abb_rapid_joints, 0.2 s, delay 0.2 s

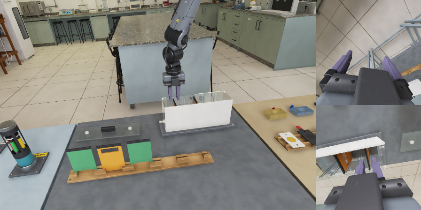R joints -23 95 -58 77 -9 17 38, 101 -720 977, 0 0 -100, 78 -62 0, 24. L joints 35 -14 -25 68 14 -106 15, 568 -7 1131, 0 0 -100, 0 -100 0, 94. Torso joints 679. Base. Camera 708 -177 1415, -58 -64 -50, -71 70 -7
T_ROB_R: MoveAbsJ [-22.6,94.9,-58.5,77.3,-9.3,17.3,38.3], vmax, fine, tool0;
T_ROB_R: g_MoveTo 24.3;
T_ROB_L: MoveAbsJ [35.3,-14.2,-25.4,68.1,13.9,-106.0,15.2], vmax, fine, tool0;
T_ROB_L: g_MoveTo 94.0;
Set_torso [679.3];
Set_base [0.0,0.0,0.0];

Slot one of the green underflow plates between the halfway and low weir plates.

T_ROB_R: MoveAbsJ [-17.9,96.5,-53.7,80.1,-17.9,16.7,51.8], vmax, fine, tool0;
T_ROB_R: g_MoveTo 30.3;
Set_base [0.0,0.2,0.0];
